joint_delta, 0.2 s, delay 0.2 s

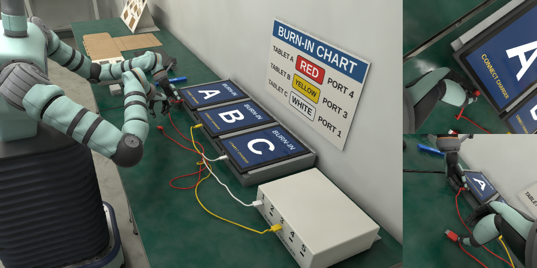R joints 54 44 -47 125 67 -101 90, 463 -70 73, -3 8 -100, 95 31 -1, 27, tips 13 20 105, 18 59 105, 3 59 105. L joints 44 24 -21 91 80 -89 166, 580 44 48, 32 -92 -23, -7 -26 96, 0, tips 11 -34 104, 17 -47 106, 2 -45 106. Torso joints 193. Base. Camera 238 -1113 720, 29 76 -58, 94 -35 0

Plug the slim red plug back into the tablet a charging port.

R500499500496499503497501t500500500i500500501m500500500 L509496502481498507488500t506469482i499525487m503512493 B500500500
